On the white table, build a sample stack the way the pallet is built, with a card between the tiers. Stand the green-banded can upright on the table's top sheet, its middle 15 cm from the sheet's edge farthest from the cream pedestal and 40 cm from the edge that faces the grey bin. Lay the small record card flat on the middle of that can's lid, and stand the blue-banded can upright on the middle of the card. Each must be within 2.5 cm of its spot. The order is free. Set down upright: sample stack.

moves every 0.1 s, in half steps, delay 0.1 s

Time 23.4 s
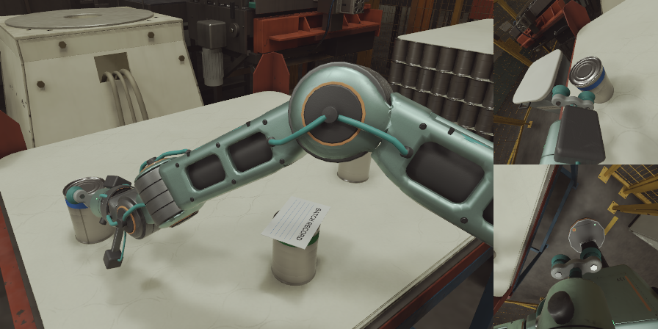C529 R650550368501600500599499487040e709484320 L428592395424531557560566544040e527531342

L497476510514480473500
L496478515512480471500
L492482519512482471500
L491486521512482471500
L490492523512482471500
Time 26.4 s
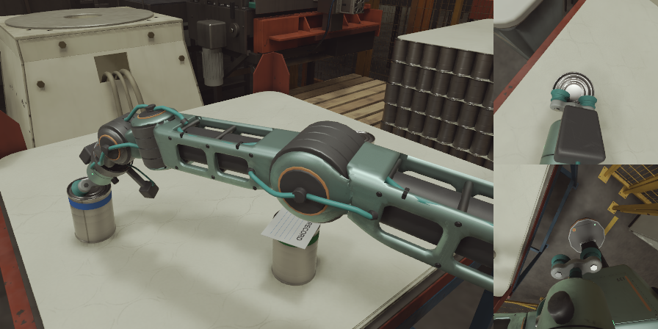C529 R651550368501600500599499487040e709484320 L425594407441571537553500584040e522551345

hold
hold
L505512497495500493500
L512514491491500488500
L517514488491500485500
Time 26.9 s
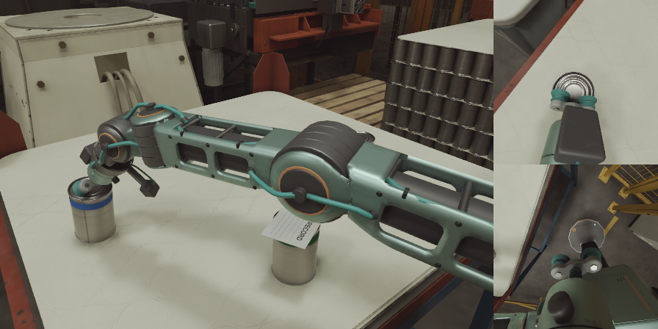C529 R651550368501600500599499487040e709484320 L426594406444575535553500584040e523551345

L517516488491500485460
L517516488491500485500
L514516488491500485500
L512516491491500488500
L509514492493498489500
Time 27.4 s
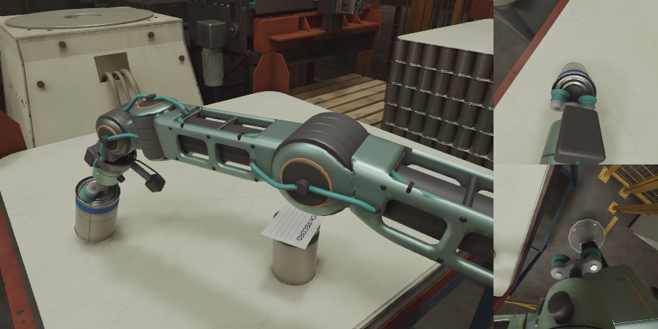C529 R651550368501600500599499487040e709484320 L431595403453583530554500584040e523549344

hold
hold
L500508500
hold
hold
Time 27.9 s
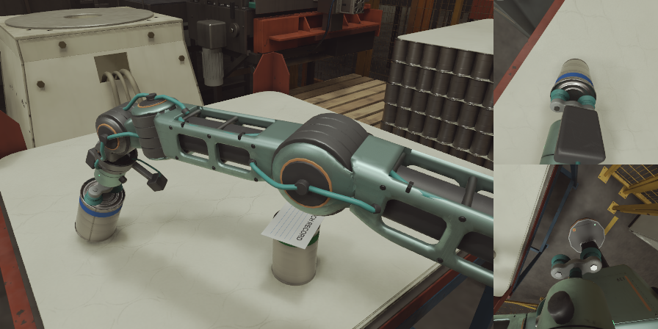C529 R652550368501600500599499487040e709484320 L433596402455585528553500585000e523549345

hold
hold
L473510509
hold
L459518523500502500500
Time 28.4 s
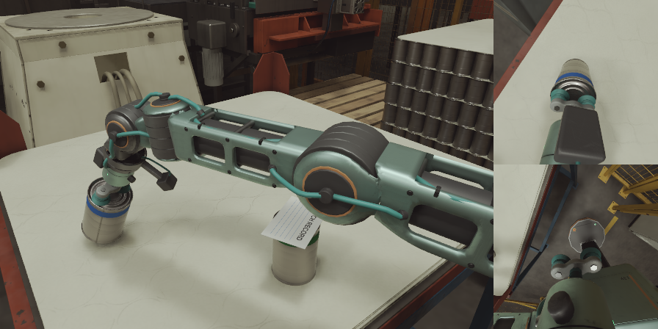C529 R653550368500600500599500487040e703485320 L437594399455585528553500585000e521555344

L457522532500502500500
L457534532
hold
hold
R497502500 L447494522502500501500
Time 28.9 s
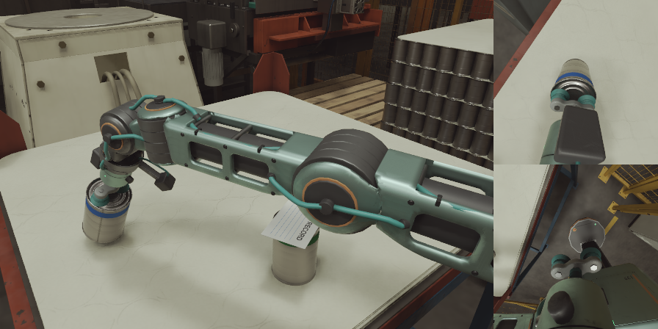C529 R650551368501600500599499487040e699486320 L436594399457585531553496585000e520557342

hold
L466508524497500500500
hold
hold
L493478528498502496500
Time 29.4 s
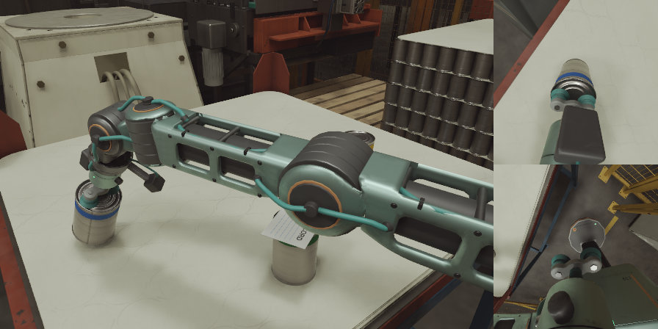C529 R649551368501600500599499487040e703485320 L432593399457585531552496585000e520555342

R508498499 L506462515493504492500
L522446505490506487500
L540440498487506484500
L555440498484508482500
L568442498480508480500
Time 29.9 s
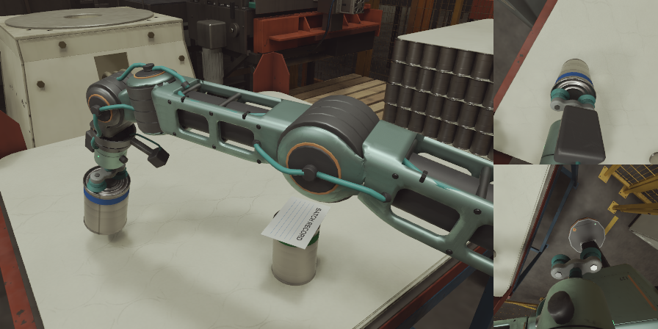C529 R649551368501600500599499487040e707484320 L440583398470593522556498583000e524539343

L575446498480508477500
L581450498480508477500
L577458497482508478500
L567468496484508482500
L537484498489504489500
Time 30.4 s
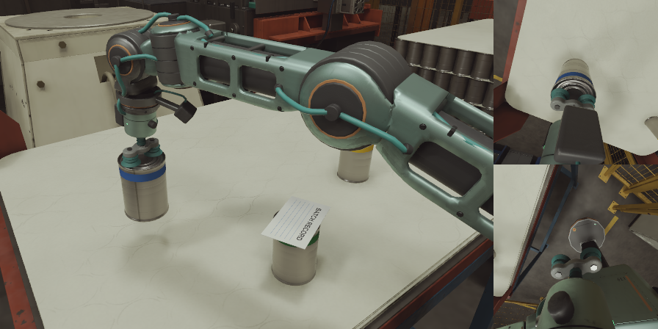C529 R650551368501600500599499487040e709484320 L458573397490599507562501579000e531528346

L513496500
hold
hold
L519480495502506501500
L540464491503510500500
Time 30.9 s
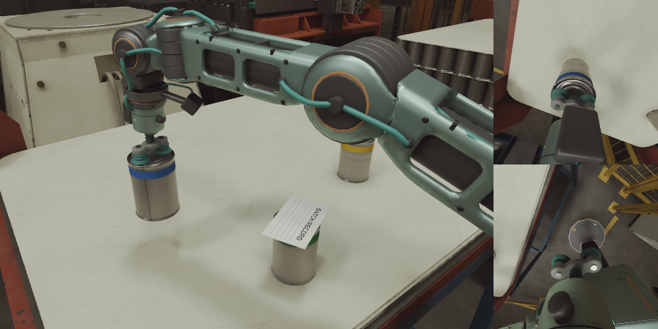C529 R649551368501600500599499487040e709484320 L461573397492600505563501578000e533525346

L560450486503510500500
L570448482500510500500
L581448478500510500500
L590456477501510498500
L597464474501510498500
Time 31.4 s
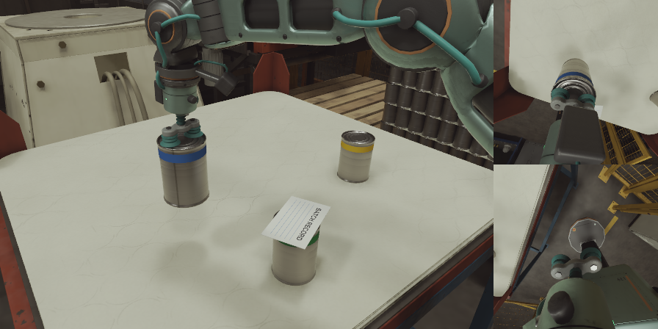C529 R650551368501600500599499487040e709484320 L479562392493600507570500571000e546502336

L602474474500510500500
L604482475500510500500
L604490475501510498500
L604496475501510498500e563452458
L601500475501510498500e580456476
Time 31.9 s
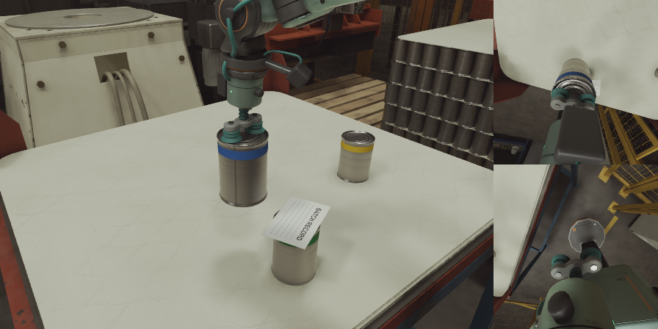C529 R650551368501600500599499487040e709484320 L505559385494600508576500565000e562486323

L589506478500510497500e579466491
L575512483501510498500e562478498
L553522488e543488506
L531526494500502500500e529498515
L512518497e513502516
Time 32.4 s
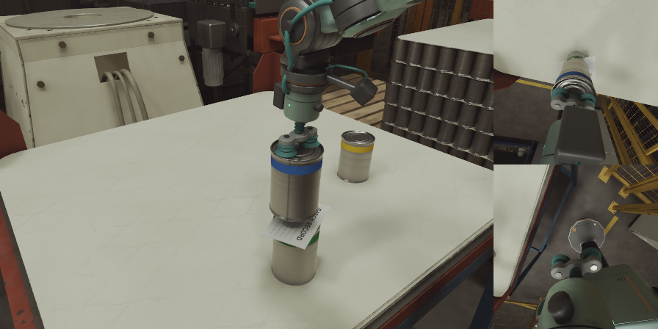C529 R650551368501600500599499487040e709484320 L522564380495600508580499560000e576480322

hold
hold
hold
hold
L503496500
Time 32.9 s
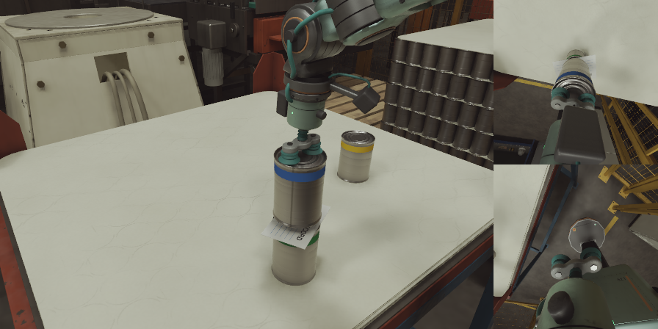C529 R650551368501600500599499487040e709484320 L522565380495600508580499560000e577481323

L502502501
L502510501500500500500
L502514501e502504517
L503512500e508504519
L503508500e509504517
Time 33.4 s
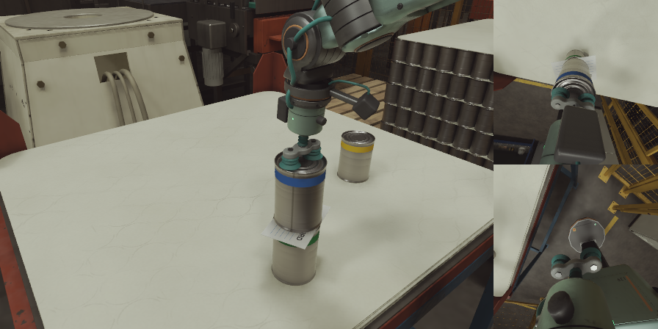C529 R650551368501600500599499487040e709484320 L523568381496600508580499560000e577481326

L503504500e507504513
L501510498501500498530e501504508
hold
hold
hold
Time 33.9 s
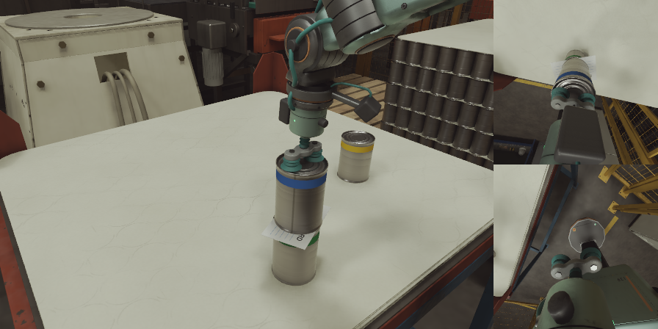C529 R650551368501600500599499487040e709484320 L523569381495600507580500560040e579482328

hold
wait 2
L498504499
hold
hold
L498488499e509498502
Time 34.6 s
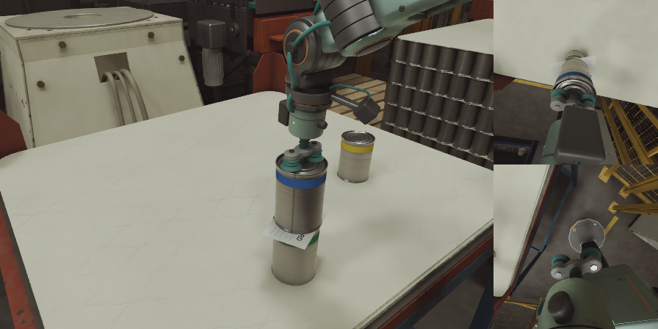C529 R650551368501600500599499487040e709484320 L523569381496600508580499560040e579482328

L500470497e520496503
L502450494e530494501
L507436491e535492497
L520434478e546490490
L532438466e552488485
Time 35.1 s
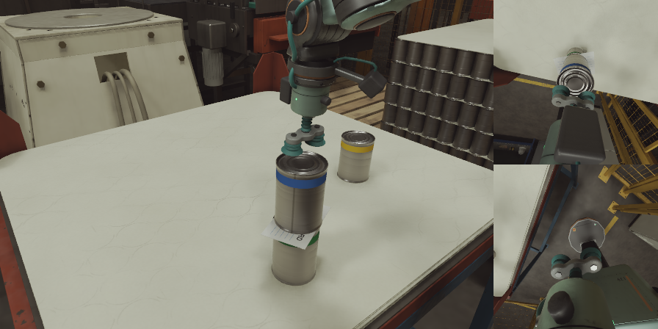C529 R650551368501600500599499487040e709484320 L524556379496600508580499560040e587480328

L534454463e552490485
L528470468e543494491
L516486480
L505496494
hold
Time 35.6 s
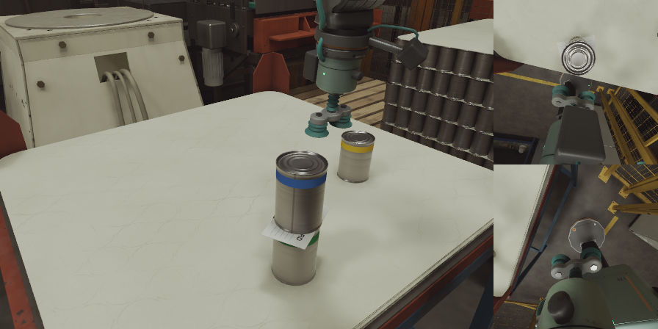C529 R650551368501600500599499487040e709484320 L530549372496600508580499560040e596479325

hold
hold
hold
hold
hold
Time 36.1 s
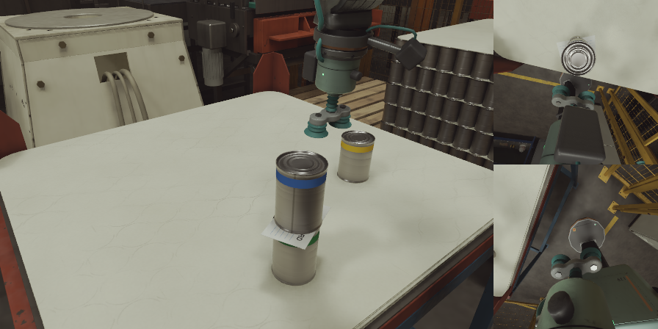C529 R650551368501600500599499487040e709484320 L530549372496600508580499560040e596479325

R500500500
hold
hold
hold
hold
hold
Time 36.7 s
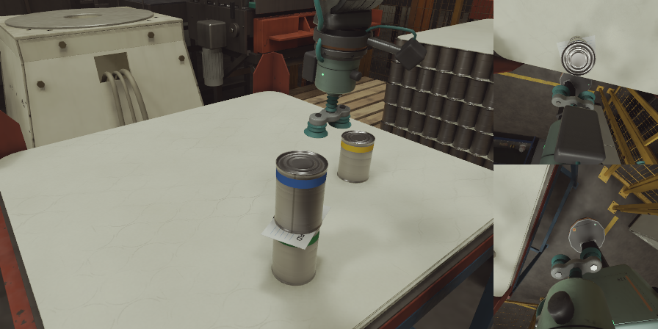C529 R650551368501600500599499487040e709484320 L530549372496600508580499560040e596479325

hold
hold
hold
hold
hold
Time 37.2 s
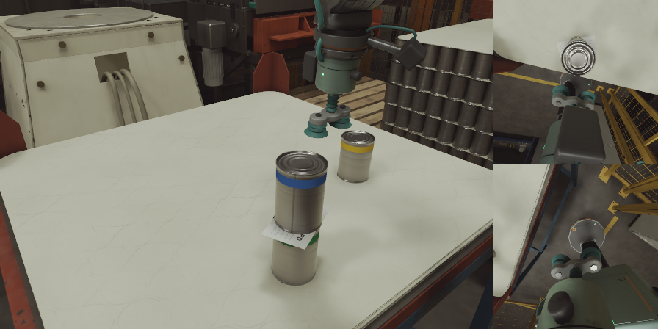C529 R650551368501600500599499487040e709484320 L530549372496600508580499560040e596479325

done
